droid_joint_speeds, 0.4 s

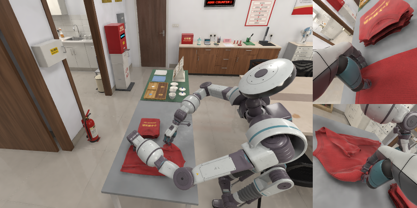R joints 76 63 -73 125 -128 44 -160, 586 -147 53, 5 6 -100, 69 72 8, 0, tips 23 53 151, 32 70 154, 6 66 152. L joints 81 10 -53 62 62 -60 -39, 885 -99 22, 15 3 -99, -32 95 -2, 46, tips 21 -25 153, 30 -91 155, 6 -92 154. Torso joints 452. Base. Camera 544 809 1075, 13 -82 -55, -99 -14 -2

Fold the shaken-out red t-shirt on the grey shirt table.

[0.00, 0.00, 0.00, 0.00, 0.00, 0.00, 0.00, 1.00, 0.000, 0.000, 0.000, 0.000, 0.000, 0.000, 0.000, 0.000, 0.000, 0.00, 0.00, 0.00, -0.01, 0.00, 0.01, -0.01, 0.61, 0.003, -0.001, -0.001, 0.000, 0.003, -0.001, 0.000, 0.005, 0.000, 0.000, 0.000, 0.000, 0.000]
